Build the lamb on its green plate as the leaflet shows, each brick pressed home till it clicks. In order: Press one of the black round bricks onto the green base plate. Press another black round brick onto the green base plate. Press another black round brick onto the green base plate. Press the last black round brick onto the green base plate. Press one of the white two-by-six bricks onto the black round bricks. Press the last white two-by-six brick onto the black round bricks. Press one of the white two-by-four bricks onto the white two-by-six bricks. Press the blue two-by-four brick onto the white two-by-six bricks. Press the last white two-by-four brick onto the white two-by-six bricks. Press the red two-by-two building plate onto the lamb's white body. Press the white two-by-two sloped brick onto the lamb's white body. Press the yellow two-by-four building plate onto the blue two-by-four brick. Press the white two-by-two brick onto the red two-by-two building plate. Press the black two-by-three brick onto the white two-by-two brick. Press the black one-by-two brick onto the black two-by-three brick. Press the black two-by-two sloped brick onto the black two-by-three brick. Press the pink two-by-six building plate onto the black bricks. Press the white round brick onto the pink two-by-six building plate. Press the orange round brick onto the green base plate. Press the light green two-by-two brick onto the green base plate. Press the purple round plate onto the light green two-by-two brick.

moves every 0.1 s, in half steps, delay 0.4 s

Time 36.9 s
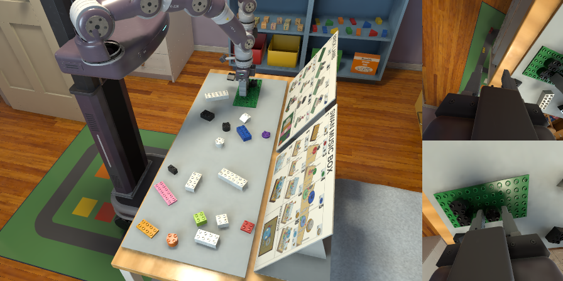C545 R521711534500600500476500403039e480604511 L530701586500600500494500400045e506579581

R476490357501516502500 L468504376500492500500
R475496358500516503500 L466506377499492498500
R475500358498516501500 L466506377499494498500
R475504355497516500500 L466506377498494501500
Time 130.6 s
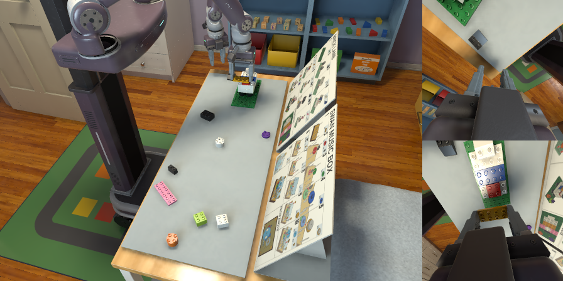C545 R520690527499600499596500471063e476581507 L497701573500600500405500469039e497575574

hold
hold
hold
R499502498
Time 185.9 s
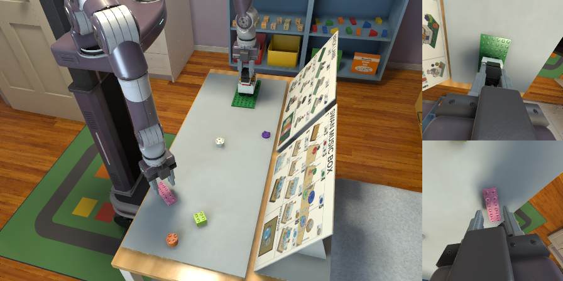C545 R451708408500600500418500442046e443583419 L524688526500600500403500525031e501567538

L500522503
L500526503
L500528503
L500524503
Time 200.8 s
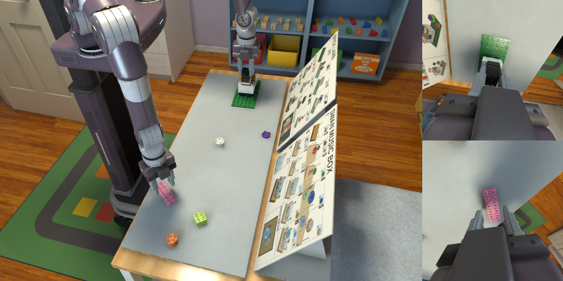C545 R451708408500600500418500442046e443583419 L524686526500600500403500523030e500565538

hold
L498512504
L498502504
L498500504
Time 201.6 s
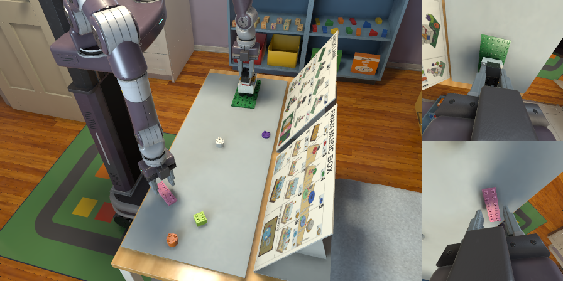C545 R451708408500600500418500442046e444584419 L524688526500600500403500524030e501567537

hold
R498512501
R500522500500502500500
R498530501
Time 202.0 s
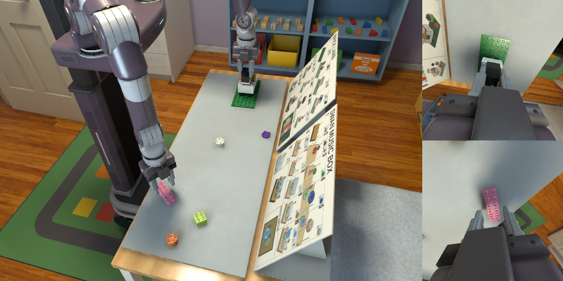C545 R451708408500600500418500442046e443583419 L524688526500600500403500524030e501566537

R498530501
R498524501
R501516502
R500508503
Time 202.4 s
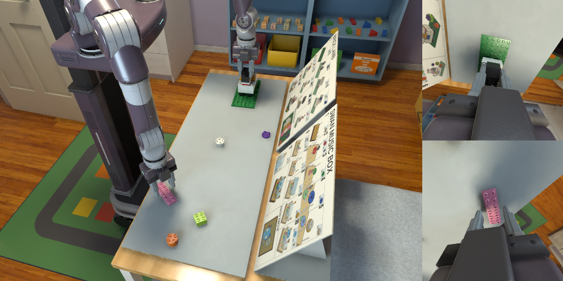C545 R451712408500600501418500443046e444587418 L524688526500600500403500524030e501566537

hold
hold
hold
R498500501500500500460 L498500501500500500510
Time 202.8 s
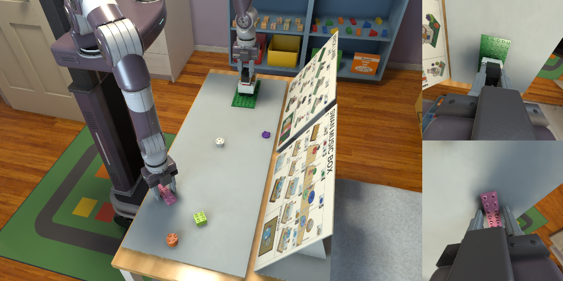C545 R451715408500600500418500443046e444590418 L524688526500600500403500524030e501566537

R498500501500500500460 L498500501500500500509
R500502503500500500465
hold
hold
hold
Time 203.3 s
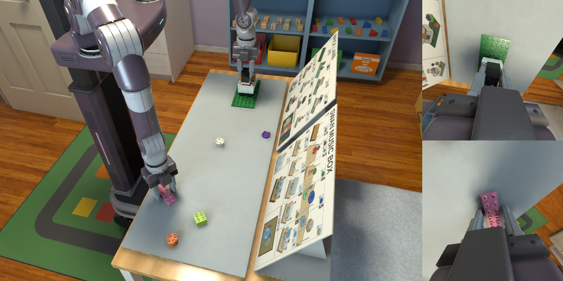C545 R451715408500600500418500443035e444591418 L524688526500600500403500523041e501566537

R500498503 L500498503
R502486509 L498482504
R507470520 L493464510
R529462554502494499500 L474458545500498500500
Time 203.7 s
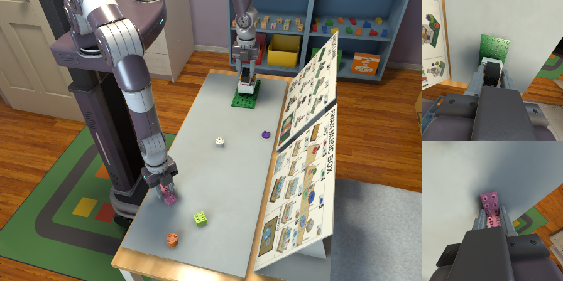C545 R451715408500600500418500443031e444591418 L524687526500600500403500524039e500566537

R551460590502488499500 L450462586500494500500
R562460611500484500500 L435480613500490500500
R567460617502482499500 L427496622500490500500
R572462617502480499500 L425510623501490502500
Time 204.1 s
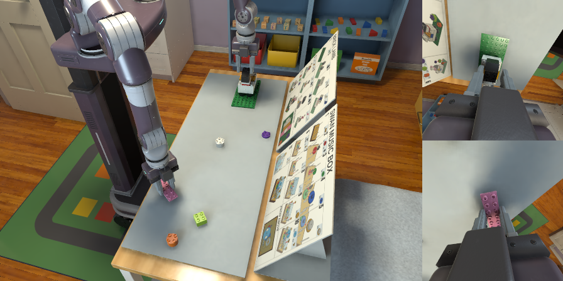C545 R453711411500600500418500443031e445587419 L523682527500600500403500523039e499563538

R573462615502480499500e520474565 L426518617500490503500e512500591
R573462618502478499500 L435524600498492501500
R573464618502478499500 L451528580500494500500
R566468613503478500500 L467530553503496500500
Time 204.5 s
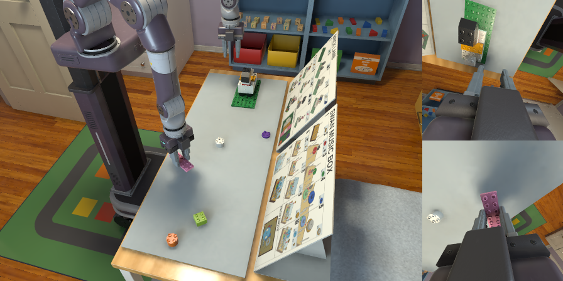C545 R466702434500600499425500433031e457578437 L510678551501600500402501517039e497554552

R565468601503480500500 L483526528
R556474586502482499500 L490518510
R543482570502486499500
R538484559503488500500
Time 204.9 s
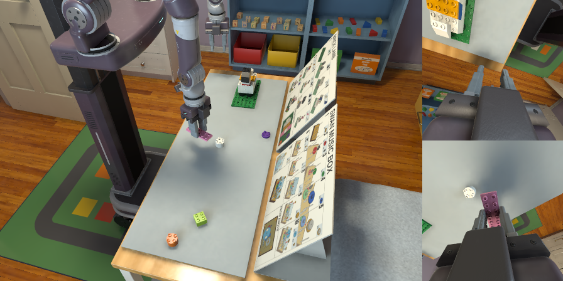C545 R480694459501600499437500422031e470570458 L498683571500600499401500512039e500557570

R531484554503490500500
R536484560500488500500
R553478585497484500500
R566472606497480500500
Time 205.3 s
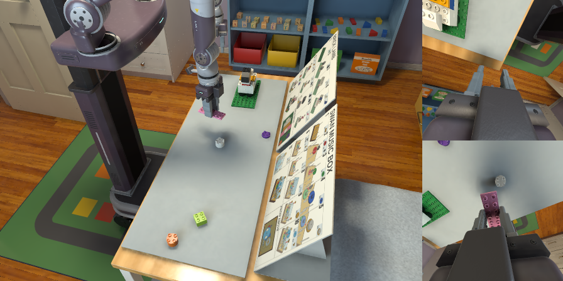C545 R490689476501600500446500416031e480564474 L497686573500600500401500512039e502560574

R567470617500480500500
R568472619503480500500
R568472619503482500500
R565476614502484499500
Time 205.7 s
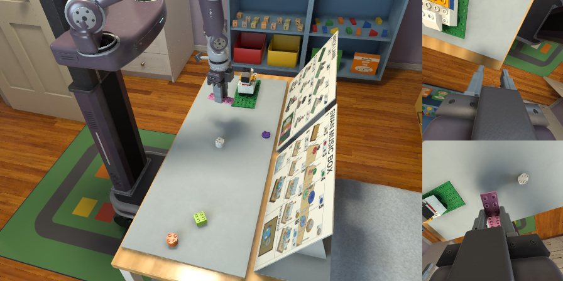C545 R500684492500600499456499410031e480562486 L496686573500600500401500511039e502560574

R557486597503486498500
R545494579503490498500
R530504553502494499500
R515508529
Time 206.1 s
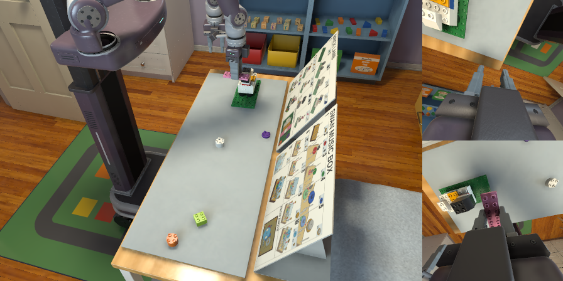C545 R515678517500600499469499405031e478564502 L496686573500600500401500511039e502560574

R504508512
hold
hold
hold
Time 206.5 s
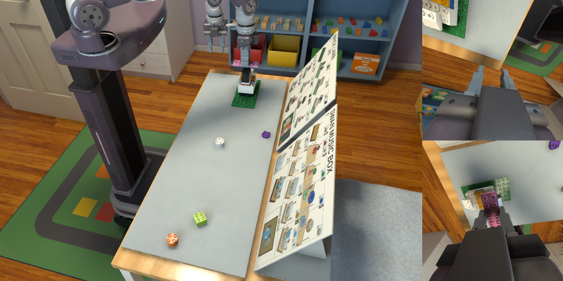C545 R523677532500600499475499403031e478572510 L496686573500600500401500511039e502560574

hold
hold
R498502497 L498500497
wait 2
R498500497
hold
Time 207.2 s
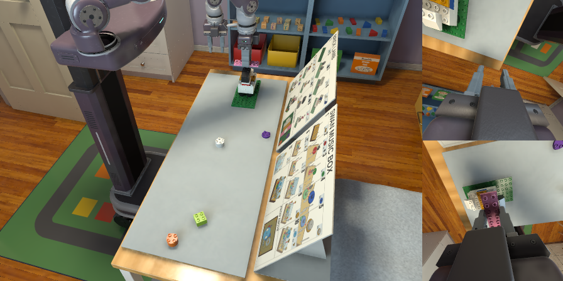C545 R524677533501600500475500403031e478573511 L496686573500600500401500511039e502560574

R498504497 Le489494499
R498516497
R496524495500498500500
R498518497
R499514498
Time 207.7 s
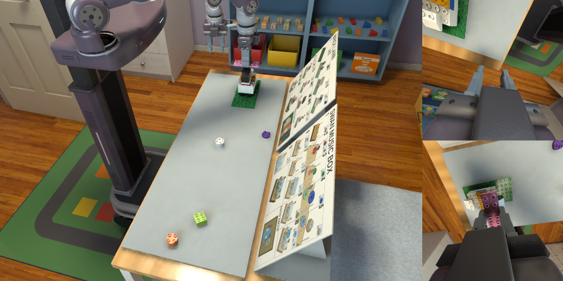C545 R524677532501600500475500403031e478573510 L496686573500600500401500511039e502560573

hold
R497502500
hold
hold
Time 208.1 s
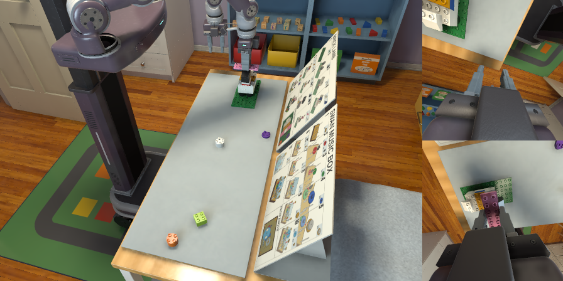C545 R523681532500600500476500403031e478576510 L496686573500600500401500511039e501560573

hold
R500504500
R498506501
R497506502
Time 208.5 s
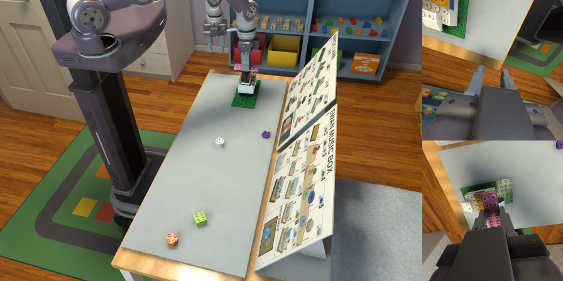C545 R523682532501600500476500403031e478577510 L496686573500600500401500511039e501560573

R496506501
R494504499
R493504498
R495504496
R496504495
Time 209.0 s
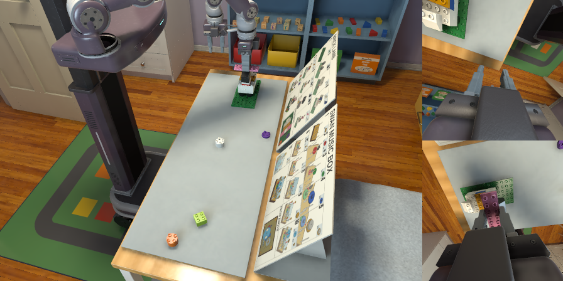C545 R524682532501600500476500403031e479577511 L496686573500600500401500511039e501560573

R499506496
R499508498
R499516498
R497524500
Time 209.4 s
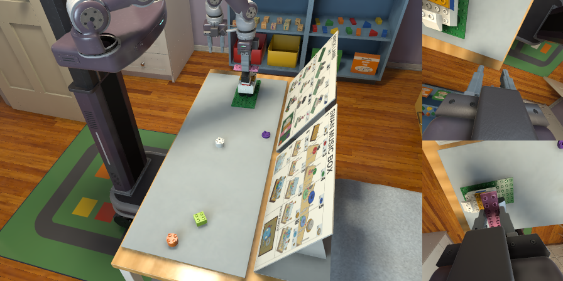C545 R523682532501600500476500403031e478577511 L496686573500600500401500511039e501560573

R497530500
R499534498
R499532498
R498524497
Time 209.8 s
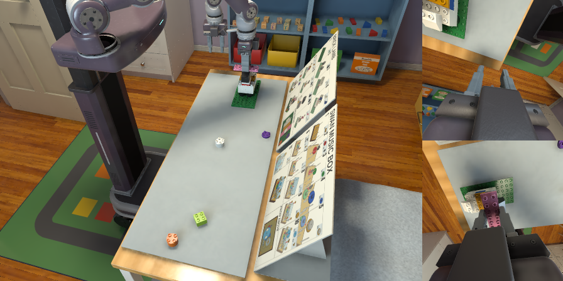C545 R523682532501600500476500403031e479578511 L496686573500600500401500511039e501560573

R496512498
R496502498
R496500498
hold
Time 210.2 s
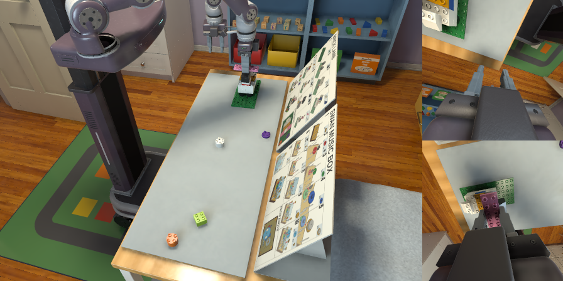C545 R524684532501600500476500403031e479579511 L496686573500600500401500512039e501560573

hold
hold
hold
hold
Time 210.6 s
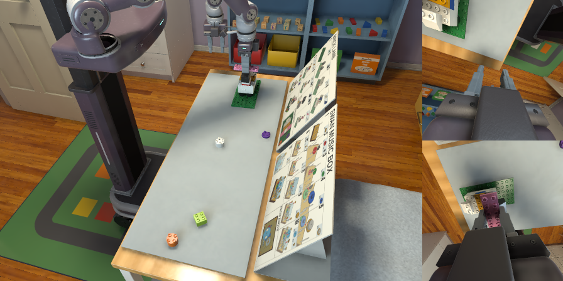C545 R524684532501600500476500403031e479579511 L497686573500600500401500511039e501560573

R499510498 Le487494500
R499518498
R496524498
R496530498
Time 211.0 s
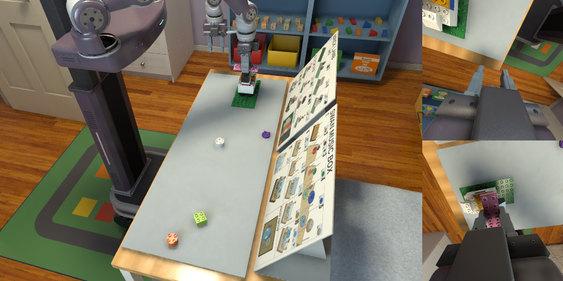C545 R523684532501600500476500403031e479578511 L496686573500600500401500511039e501560573

hold
R496528498501500502500
R496516498
R496506498
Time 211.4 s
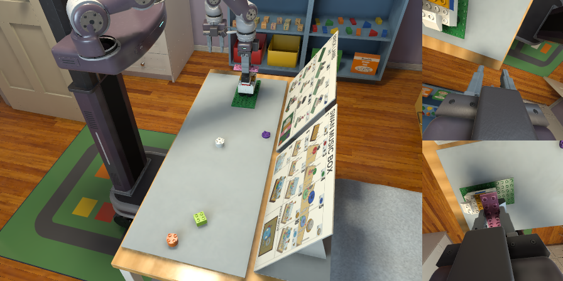C545 R523684532501600500476500403031e479580511 L496686573500600500401500512039e500560573

R496502498
hold
hold
hold
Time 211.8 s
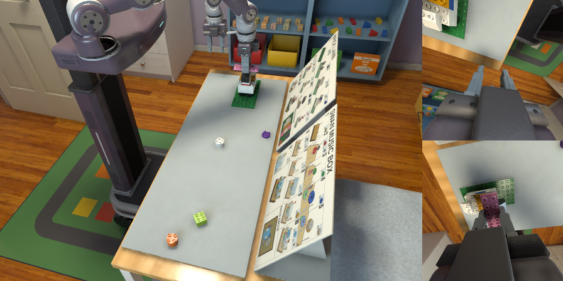C545 R523684532501600500476500403031e479579511 L496686573500600500401500511039e500560573

R498504497
R500504497
hold
R502504499
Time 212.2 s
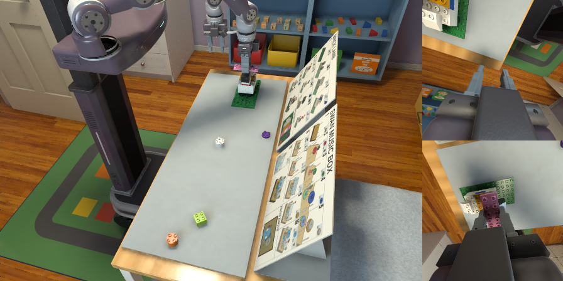C545 R523684532501600500476500403031e478579511 L496686573500600500401500511039e499560573

R500504503
R497504502
R494504502
R492504499
R492504496
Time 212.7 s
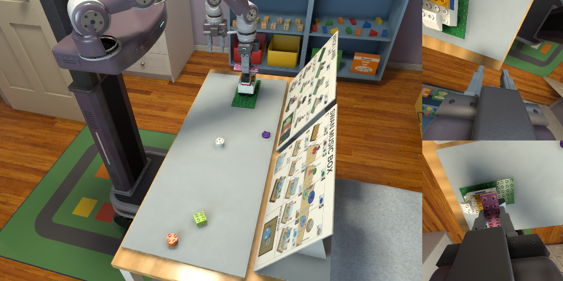C545 R524684532500600500476500403031e479580510 L496686573500600500401500511039e499560573

R495504494
R497504492
R500504493
R502504493
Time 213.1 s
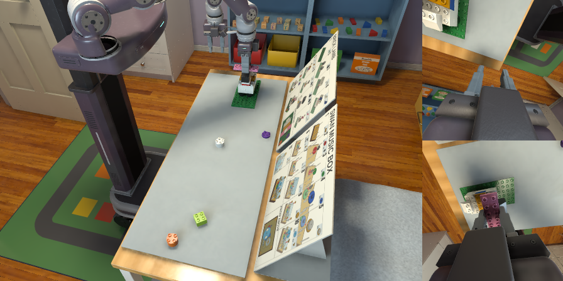C545 R523684533501600500476500403031e478579511 L496686573500600500401500512039e499560573

R505504496
R504504499
R500506500
R496504501
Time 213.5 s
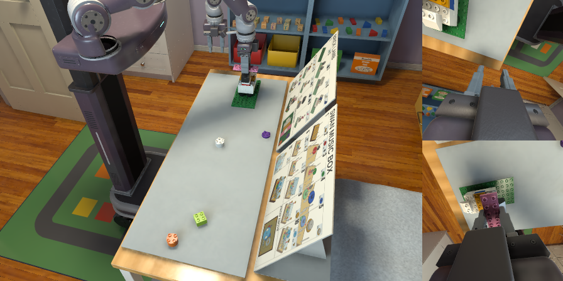C545 R523684532500600501476501403031e479579510 L496686573500600500401500511039e499560573

hold
hold
hold
R494500499
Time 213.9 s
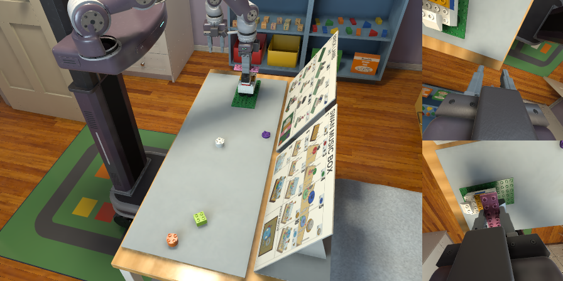C545 R524684532500600500476500403031e479580510 L496686573500600500401500512039e499560573

R494496499
R497496500
hold
hold
hold
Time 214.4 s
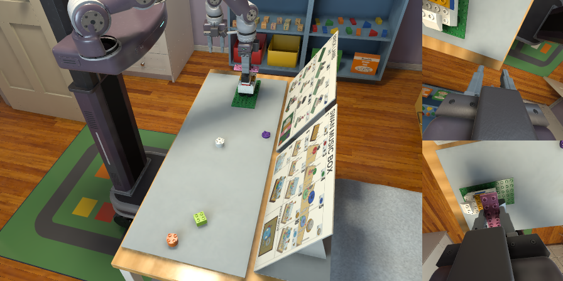C545 R523684532501600500476500403031e479579510 L496686573500600500401500512039e499560573

hold
R497512500 Le486494498
R497524500
R496526498
R496534498
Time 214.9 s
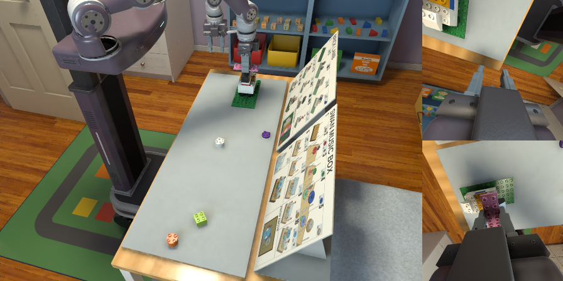C545 R523684532500600500476500403031e478579510 L496686573500600500401500511039e499560573

R496536498
R496534498
R496522498
R496512498
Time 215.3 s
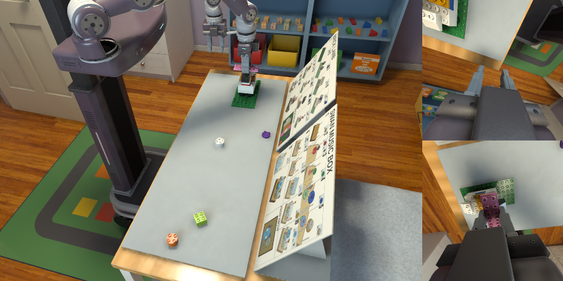C545 R524684532501600500476500403031e478580511 L496686573500600500401500512039e498560573

R496508498
hold
hold
R497500500
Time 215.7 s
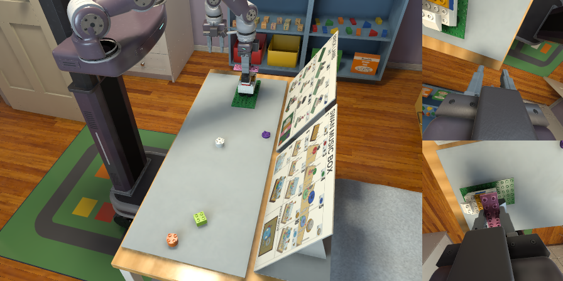C545 R524684532501600500476500403031e478581510 L496686573500600500401500512039e498560573

hold
hold
hold
hold
R498502497500500500510
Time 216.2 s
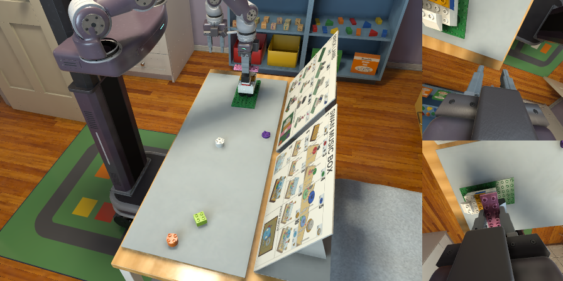C545 R523684532500600500476500403031e478580510 L496686573500600500401500511039e498560573

R499502498500500500509
hold
hold
R496498498
